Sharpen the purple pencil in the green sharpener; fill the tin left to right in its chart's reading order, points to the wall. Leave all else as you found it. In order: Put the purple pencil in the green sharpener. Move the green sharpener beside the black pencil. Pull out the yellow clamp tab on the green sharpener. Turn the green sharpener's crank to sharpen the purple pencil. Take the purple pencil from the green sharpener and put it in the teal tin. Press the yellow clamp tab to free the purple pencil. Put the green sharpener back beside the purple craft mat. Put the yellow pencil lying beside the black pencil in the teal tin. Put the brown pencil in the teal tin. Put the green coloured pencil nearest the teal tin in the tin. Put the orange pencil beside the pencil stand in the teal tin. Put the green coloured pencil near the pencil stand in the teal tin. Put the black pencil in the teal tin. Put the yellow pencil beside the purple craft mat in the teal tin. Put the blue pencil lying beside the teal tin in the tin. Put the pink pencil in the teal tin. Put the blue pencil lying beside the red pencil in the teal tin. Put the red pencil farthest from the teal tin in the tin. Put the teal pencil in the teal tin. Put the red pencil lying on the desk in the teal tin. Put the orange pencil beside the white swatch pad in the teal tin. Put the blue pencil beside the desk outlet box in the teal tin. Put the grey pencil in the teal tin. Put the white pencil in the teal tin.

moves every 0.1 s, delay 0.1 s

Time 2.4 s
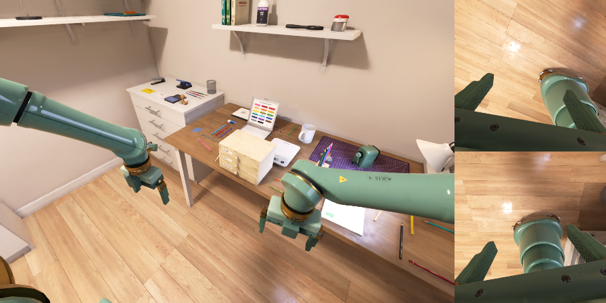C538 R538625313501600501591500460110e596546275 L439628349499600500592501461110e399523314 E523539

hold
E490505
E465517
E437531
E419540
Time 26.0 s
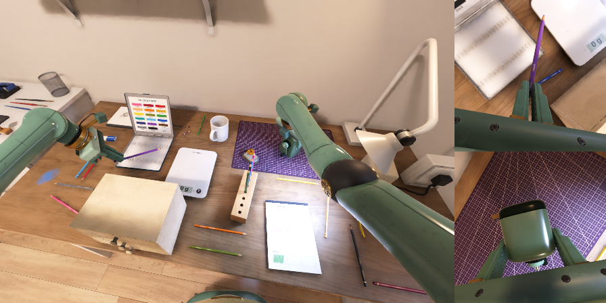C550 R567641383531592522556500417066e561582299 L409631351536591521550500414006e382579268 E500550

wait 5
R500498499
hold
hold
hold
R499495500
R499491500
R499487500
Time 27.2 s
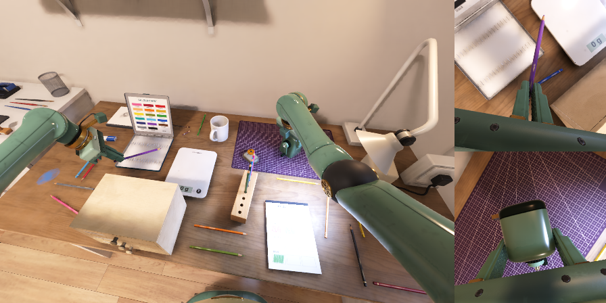C550 R567640382531593522556500417066e561582299 L409631351536591521550500414006e382579267 E500550

R499485499500499499500
R496488492500493499500
R494492484500486500500
R493495478500480500500e513533473
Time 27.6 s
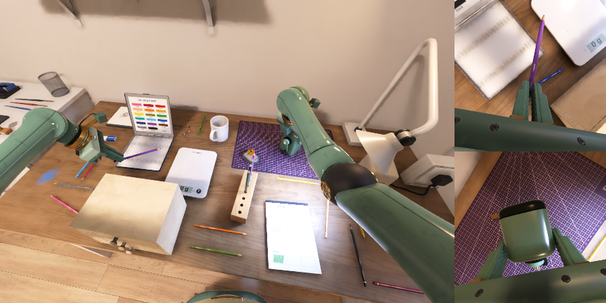C550 R566635381531592523560500420066e561585296 L409631351536591521550500414006e382579267 E500550

R491497474500476500500
R489499471500473500500
R488500469500471500500
R487500466499468500500
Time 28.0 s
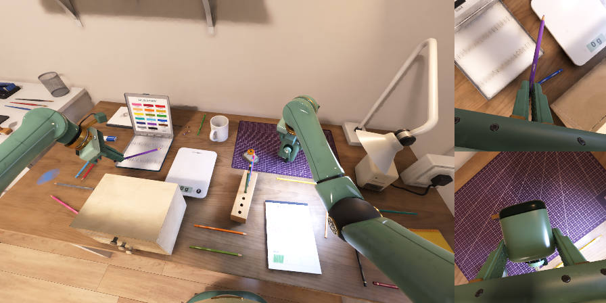C550 R561633370520592533584501446066e567600284 L409631351536591521550500414006e382579268 E500550

R486500463499466499500e523519468
R486500463500464500500
R485500462500463500500
R485499462499463500500
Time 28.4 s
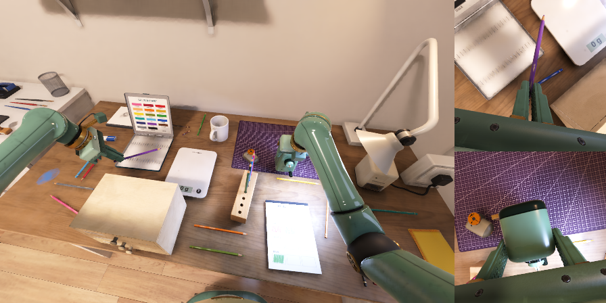C550 R555633355502592539600500494066e577608269 L409631351536591521550500414006e382579267 E500550

R485499462499462500500
R485499463500462500500
R485500464500463500500
R485500465499464501500
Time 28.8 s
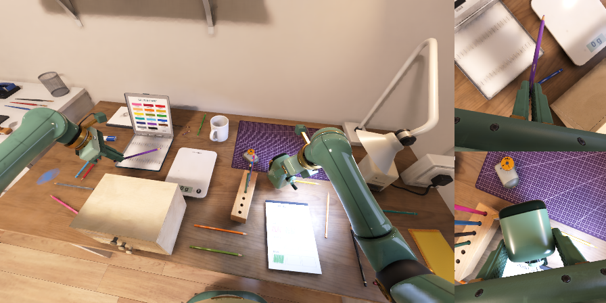C550 R549633338482592534587499549066e587610259 L409630351536591521550500414006e382579267 E500550

R486500466499465501500e515497490
R487500467500467500500e511497492
R487500469500469500500e510496495
R489499473499471500500e509496498
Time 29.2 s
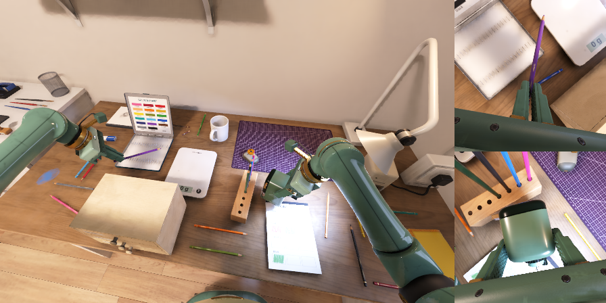C550 R543633323467592520551500586066e594608254 L409630351536591521550500414006e382579267 E500550

R490499477499474501500
R490500480500478501500
R492500483500482500500
R495499490500490500500
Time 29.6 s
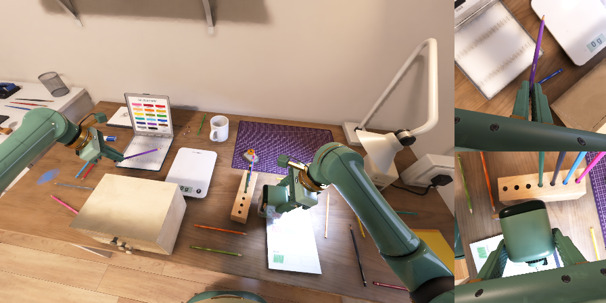C550 R539634312462592506514500599066e597607253 L409631351536591521550500414006e382579267 E500550

R499499497500497500500
R500499499
hold
hold
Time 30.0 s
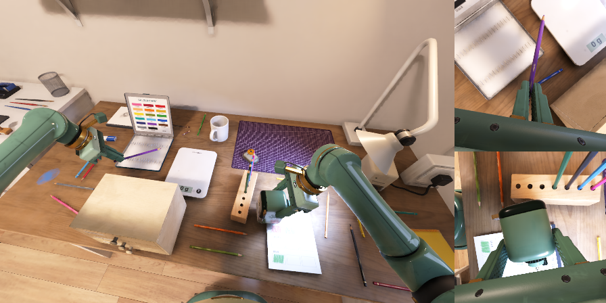C550 R538634310462592502505500600066e598607254 L409631351536591521550500414006e382579268 E500550

hold
B499499499
B496494496
R500499499500500501500 B491486492
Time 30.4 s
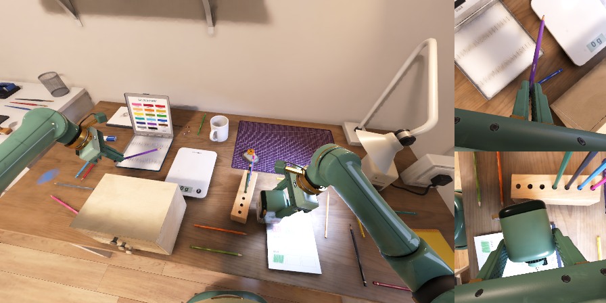C550 R538634310462593502505500600066e598607254 L409631351536591521550500414006e382579267 E500550

B486478487
B481472482
B477467479
B474462477
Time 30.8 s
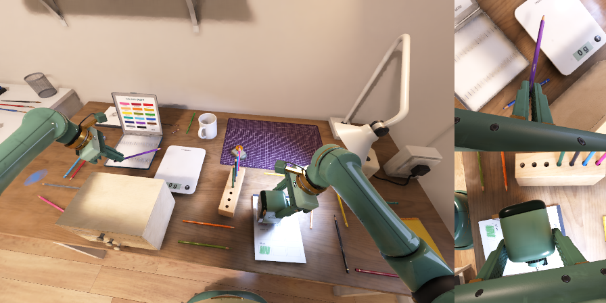C550 R538634310461592502505500600066e598607254 L409631351536591521550500414006e382579267 E500550

B473460476
B474461476
B475464478
B478468481
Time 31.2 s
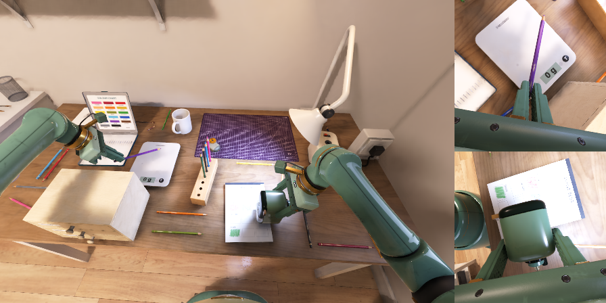C550 R538634310461592502505500600066e597607254 L409630351536591521550501414006e381579268 E500550

B483474484
B488481488
B493490494
hold
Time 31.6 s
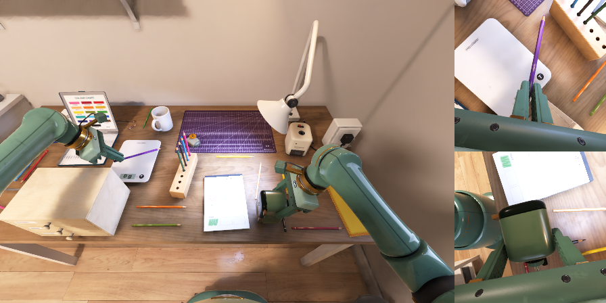C550 R538634310461592502505500600066e597607254 L409630351536591521550501414006e381579268 E500550

hold
hold
hold
hold
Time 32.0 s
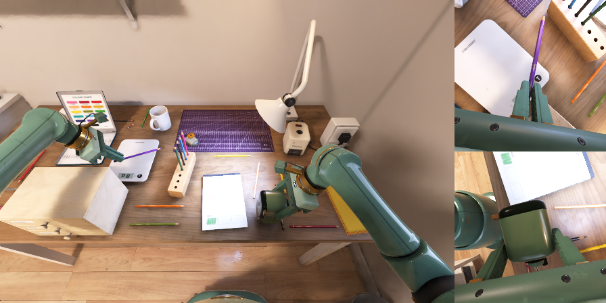C550 R538634310462592502505500600066e598607254 L409631351536591521550500414006e382579267 E500550

hold
R496499501
R492500502
R490503503500499500500
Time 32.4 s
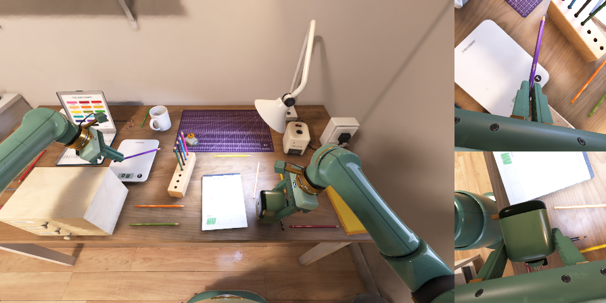C550 R537634310461592502505500600066e597607254 L409631351536591521550500414006e382579268 E500550

R491507503
R494510501
R499512500
R501510499
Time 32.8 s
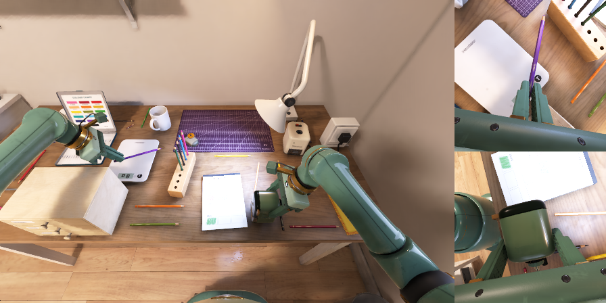C550 R534637311462592501504500600066e594608255 L409631351536591521550500414006e382579267 E500550

R501506499
R500503499
R500502499500500500538
hold
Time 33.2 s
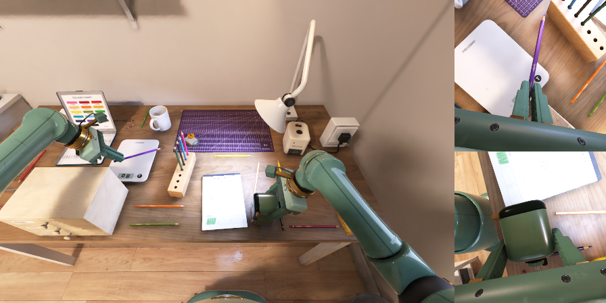C550 R534641311462592502504500600066e593609253 L409631351536591521550500414006e382579268 E500550

hold
hold
R501499500
R504492500e502499501
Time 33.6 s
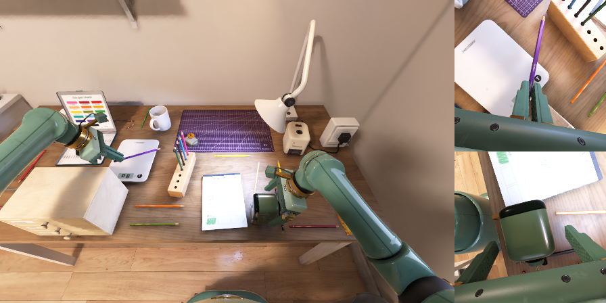C550 R534641311461592501504500600104e593610253 L409631351536591521550500414006e382579268 E500550

R507483499
R510475500
R511471500
R509476500
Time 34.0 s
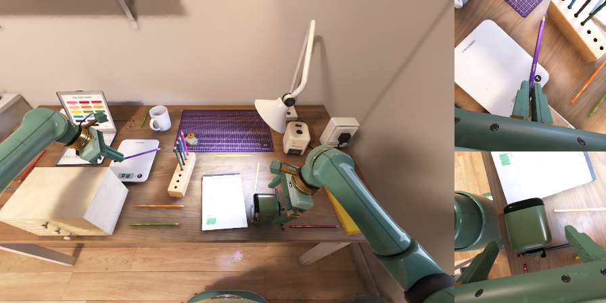C550 R536634311462592502504500600104e596607255 L409631351536591521550500414006e382579268 E500550

R506484500
R503492500
hold
hold
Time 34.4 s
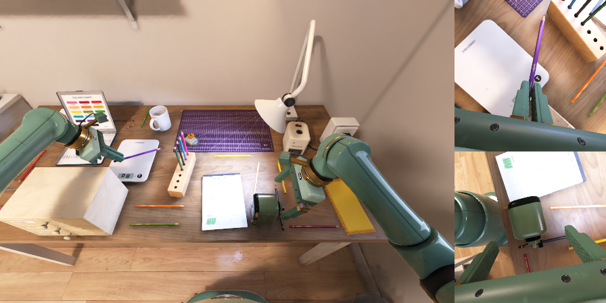C550 R539627311462592502504500600104e602603258 L409631351536591521550500414006e382579268 E500550

hold
hold
R501500500
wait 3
L500479499
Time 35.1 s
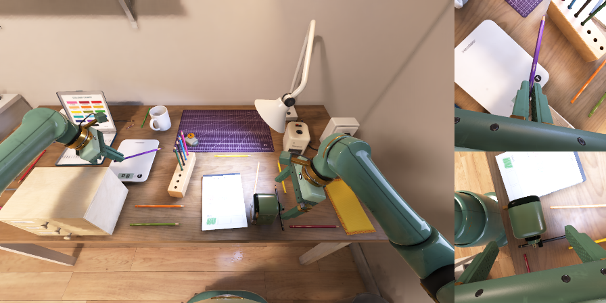C550 R540627311461592501504500600104e602602258 L409631351536591521550500414006e382579268 E500550

L500457499500501500500
L501443500500503499500
L504438500500505498500
L512437496501506499500
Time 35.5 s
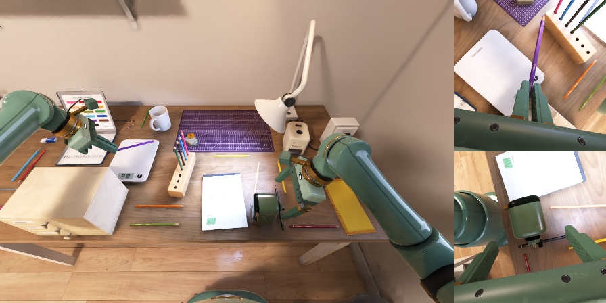C550 R540627311461592501504500600104e602602259 L409615351537591521549501413006e379573269 E500550

L523441490501506499500
L535451480500507498500
R500497500 L546463472500508497500
R501484499500500499500e504493509 L553479469500508497500
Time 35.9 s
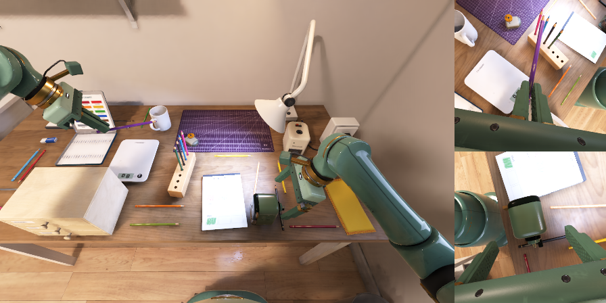C550 R540627311461592501504500600104e602603258 L419590346540590519541501409006e376563271 E500550

R501470499499500498500 L558490468500509498500
R497463500496499495500 L560496469500509497500
R492461500493498491500 L561499470500509497500
R480467501491498489500 L560502470500509497500e517513517
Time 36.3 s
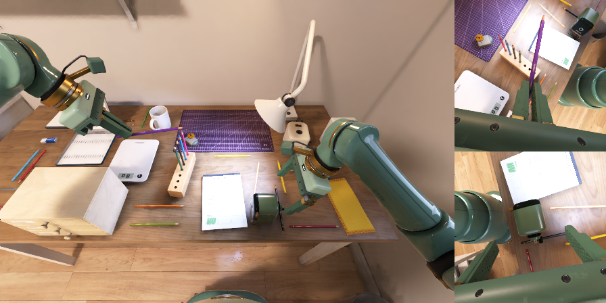C550 R539616311465594499504502600104e605595268 L443585333544588515530501405006e377563273 E500550

R469478502490498487500 L558506469500508497500e520517518
R467500501490497486500 L556516469500508497500e523522516
R472521500491497487500 L552527472500508497500e525528511
R482533499492498489500 L541541477500508498500e523535500
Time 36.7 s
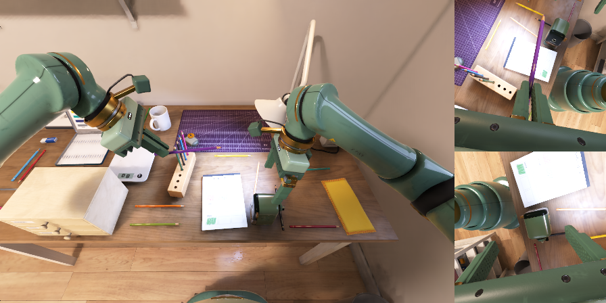C550 R528608312484598485502516599104e597579291 L468588320549587509518501402006e385570280 E500550

R491538498494498491500 L528552483500508498500e518540487
R496536498497499495500 L516560490500507497500e513541477
R498530498499500498500 L508565495501506498500
R499517499 L503564498501505499500
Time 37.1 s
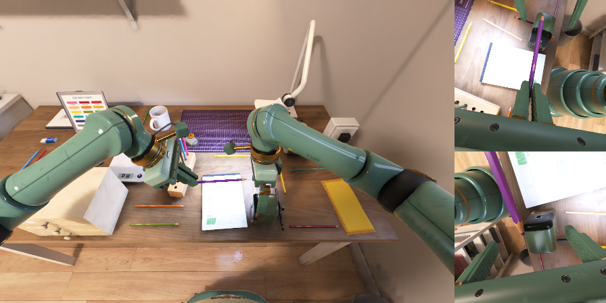C550 R523623311498597475502525597104e586584293 L481610313553585503506499400006e394586276 E500550

L500561500501504499500
L500551500
R500500499 L500539500
L500522500
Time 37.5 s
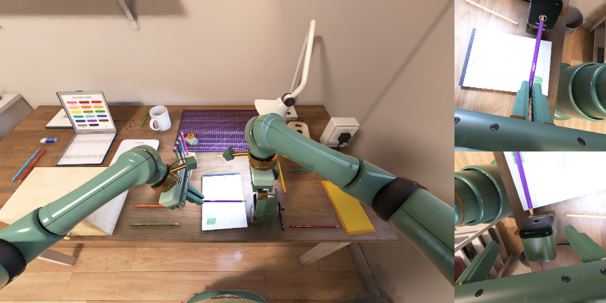C550 R522628311499597475502525597104e585587291 L482636312554584500500500400006e398597266 E500550

Le504505496
hold
L500500500
R500501499 L501500500500501500500
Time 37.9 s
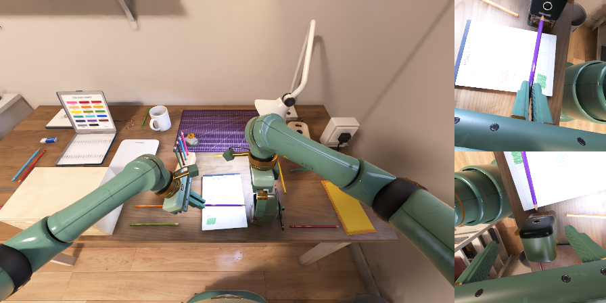C550 R522628311498597475502525597104e585587291 L482641312554584500500500400006e399600264 E500550

R500511498 L507500498
R500520498e494517487 L512499497
R500523498e492519486 L509499498
R500520499500500500486e494516488
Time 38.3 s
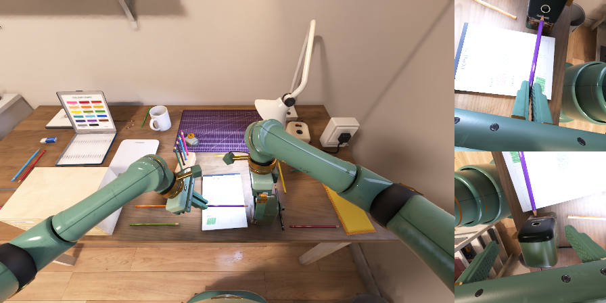C550 R522632311498597475502525597104e583591288 L485641312554584500499500400006e401601265 E500550

R500513499
R500506499
hold
R500500500
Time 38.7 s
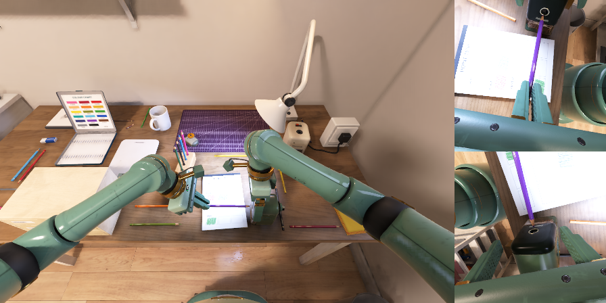C550 R522639310499597474502526597090e582595285 L485641312554584500499500400006e402601265 E500550

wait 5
L501500500
hold
hold
hold
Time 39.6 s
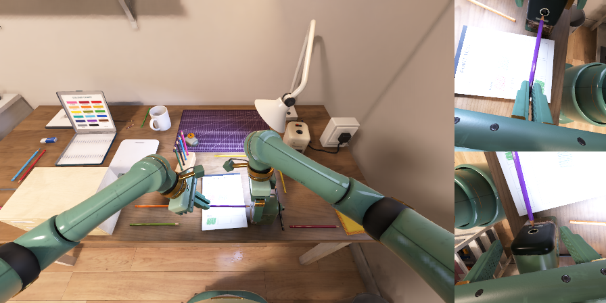C550 R522639310498597474502526597090e581595285 L486641312554584500499500400006e402601265 E500550

R500500499500500500496
hold
R500500500500500500496
R500499500500500500496
R500499500500500500496
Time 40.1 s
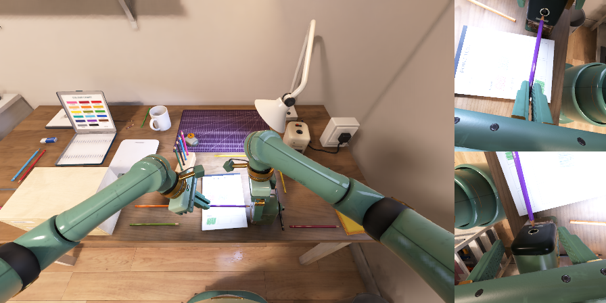C550 R522639310499597474502526597084e581595284 L486641312554584500499500400006e402601265 E500550

R500500500500500500496
R500500500500500500496
R500500500500500500496
hold
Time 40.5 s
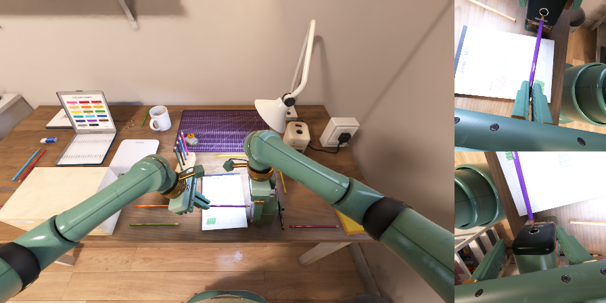C550 R522639311498597474502526597077e581595285 L486641312554584500499500400006e402601265 E500550

R500500499500500500496
hold
R500500499500500500496
hold
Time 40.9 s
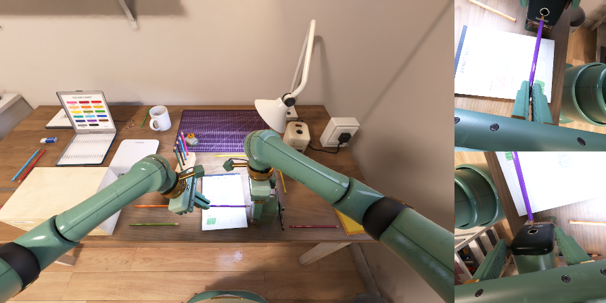C550 R522639311499597474502526597073e581595285 L486641312554584500499500400006e402601265 E500550

R500500499500500500496
hold
hold
hold
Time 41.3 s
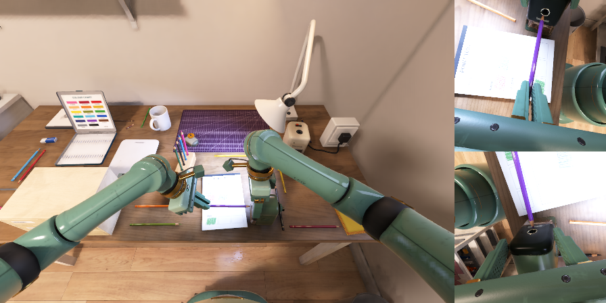C550 R522639311499597475502525597070e581595285 L486641312554584500499500400006e402601265 E500550

R501500499500501500496
hold
R500500499500500500500
hold
